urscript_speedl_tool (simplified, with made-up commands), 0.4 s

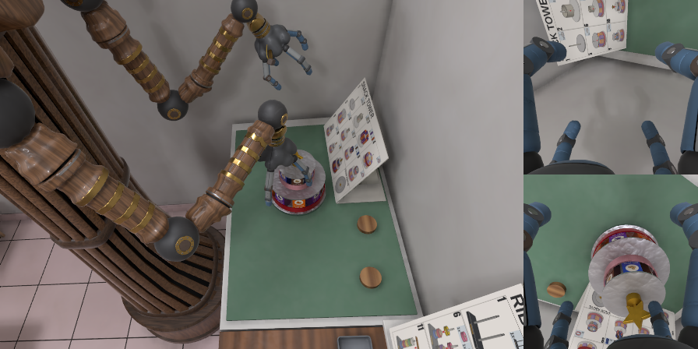R -33 954 715, 0 100 0, 30 0 95, 193, tips 0 -106 179, 106 0 179, 0 106 179, -106 0 179. L 34 781 1075, 48 87 12, -60 43 -68, 153, tips 0 87 179, 86 0 179, 0 -86 179, -86 0 179. Base. Camera 1195, -7 79 60, 100 9 0

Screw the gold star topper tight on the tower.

right: speedl(in_tool([0.015, 0.165, 0.001, 0.00, 0.00, 0.00]), a=5)
right: rq_move(43)
right: set_thumb([0.000, 0.036, 0.001])
right: set_index([-0.041, 0.000, 0.000])
right: set_middle([0.000, -0.045, 0.001])
right: set_ring([0.041, 0.000, 0.000])
left: speedl(in_tool([0.000, 0.000, -0.001, 0.00, 0.00, 0.00]), a=5)
left: rq_move(54)
left: set_thumb([0.000, 0.000, 0.000])
left: set_index([0.000, 0.000, 0.000])
left: set_middle([0.000, 0.000, 0.000])
left: set_ring([0.000, 0.000, 0.000])
set_base([0.000, 0.000, 0.000])
